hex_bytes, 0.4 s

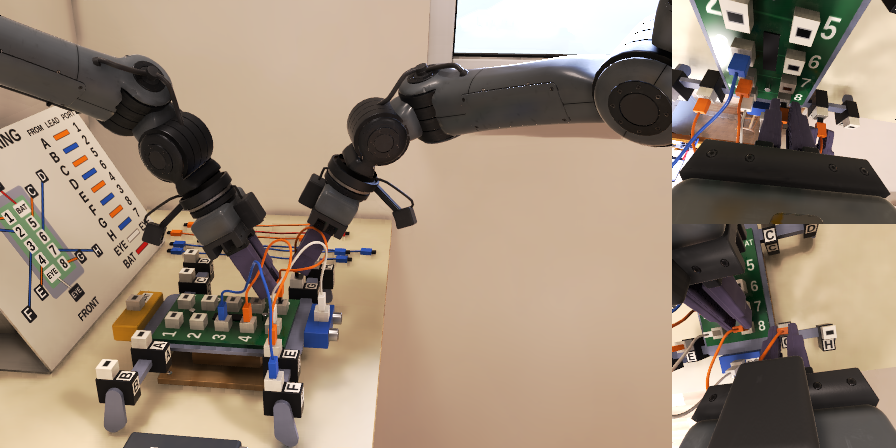R -45 390 809, -47 88 5, 11 0 99, 13. L -89 397 755, 50 86 -6, 11 0 99, 13. Base. Camera 504, 0 38 92, 100 0 0

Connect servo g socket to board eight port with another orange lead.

7E280383D800800800FF582580583C7FF7F1801FFF800800800
